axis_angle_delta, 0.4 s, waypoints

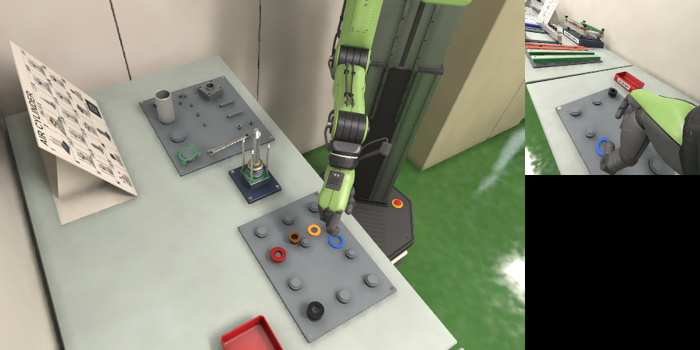R 549 -154 79, 11 26 -96, 93 -37 0, 29, tips 16 16 107, 16 77 107, 6 44 74, -10 40 66. Base. Camera 1102 -274 881, -63 -8 -77, -16 99 3

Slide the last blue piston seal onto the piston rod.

position: 0.0 0.0 -8.4; rotation: -0.71 -0.53 -0.46 0.1; gripper: 2.9; thumb: 0.0 0.0 0.0; index: 0.0 0.0 0.0; middle: 0.0 0.0 0.0; ring: 0.0 0.0 0.0
base: 0.0 0.0 0.0
